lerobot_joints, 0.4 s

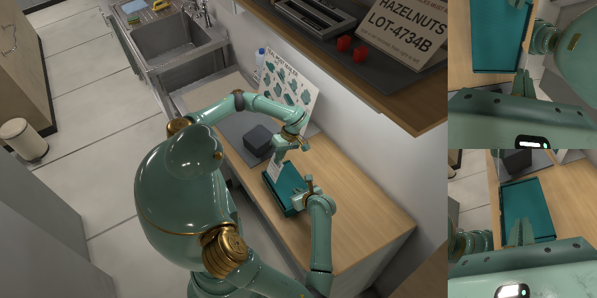R joints 46 36 -53 115 101 -74 -14, 399 -16 126, -1 77 -64, 100 3 3, 4. L joints 81 30 -72 101 155 -134 38, 380 107 191, -42 -9 -90, -90 -6 43, 0. Torso joints 367. Base. Camera 71 -570 1212, 10 63 -77, 93 -34 -16
{"right_j1.pos": 45.7, "right_j2.pos": 36.2, "right_j3.pos": -53.0, "right_j4.pos": 114.8, "right_j5.pos": 101.4, "right_j6.pos": -74.4, "right_j7.pos": -14.3, "right_grip.pos": 4, "left_j1.pos": 80.7, "left_j2.pos": 30.4, "left_j3.pos": -72.0, "left_j4.pos": 100.8, "left_j5.pos": 154.8, "left_j6.pos": -134.0, "left_j7.pos": 37.8, "left_grip.pos": 0, "t1.pos": 367.0, "forward.pos": 0.0, "left.pos": 0.0, "turn_left.pos": 0.0}

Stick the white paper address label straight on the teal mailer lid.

{"right_j1.pos": 45.6, "right_j2.pos": 36.1, "right_j3.pos": -53.0, "right_j4.pos": 114.7, "right_j5.pos": 101.3, "right_j6.pos": -74.4, "right_j7.pos": -14.4, "right_grip.pos": 7, "left_j1.pos": 80.6, "left_j2.pos": 22.1, "left_j3.pos": -73.6, "left_j4.pos": 96.2, "left_j5.pos": 150.2, "left_j6.pos": -130.8, "left_j7.pos": 37.0, "left_grip.pos": 0, "t1.pos": 367.4, "forward.pos": -0.1, "left.pos": 0.1, "turn_left.pos": 0.0}
